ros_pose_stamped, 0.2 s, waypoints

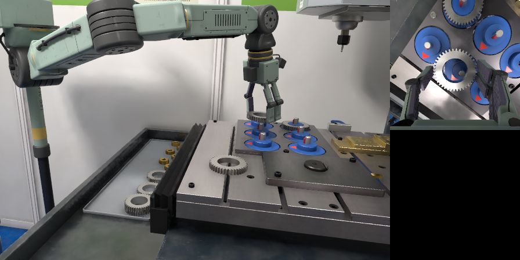R 839 88 919, 12 13 -98, 65 -76 -2, 81. Base. Camera 774 -747 1111, -14 95 -29, 99 16 4
pose: {position: {x: 0.8391, y: 0.0883, z: 0.9187}, orientation: {x: -0.935, y: -0.342, z: -0.081, w: 0.039}}
gripper: {position: 0.0811}
base: {forward: 0.0000, left: 0.0000, turn_left: 0.000}

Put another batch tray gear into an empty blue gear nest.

pose: {position: {x: 0.8941, y: 0.0782, z: 0.9186}, orientation: {x: -0.943, y: -0.320, z: -0.087, w: 0.030}}
gripper: {position: 0.0691}
